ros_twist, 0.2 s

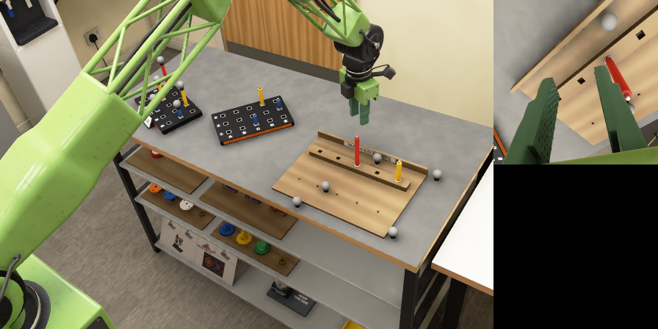R 995 -162 139, 0 0 -100, -46 -89 0, 36. Base. Camera 32 -697 1034, 51 53 -68, 61 -78 -15

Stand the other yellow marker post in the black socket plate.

twist: {linear: {x: -0.076, y: -0.231, z: -0.009}, angular: {x: 0.00, y: 0.00, z: 0.00}}
gripper: {position: 0.036}
cmd_vel: {linear: {x: 0.000, y: 0.000}, angular: {z: 0.00}}
